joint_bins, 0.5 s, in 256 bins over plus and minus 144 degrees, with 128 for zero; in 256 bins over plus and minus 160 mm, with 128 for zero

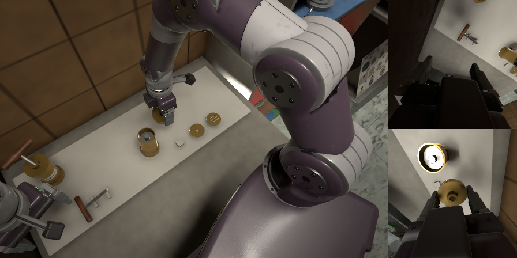R joints 12 41 28 92 -1 19 -74, 441 -271 152, 0 -1 -100, 89 -46 0, 67. L joints -8 26 26 93 0 35 8, 459 131 262, 0 0 -100, 0 -100 0, 94. Torso joints 900. Base. Camera 185 44 822, 19 -42 -89, -86 -50 5

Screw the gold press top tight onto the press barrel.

122 126 128 129 128 129 83 152 128 128 128 128 128 128 128 255 128 128 128 128
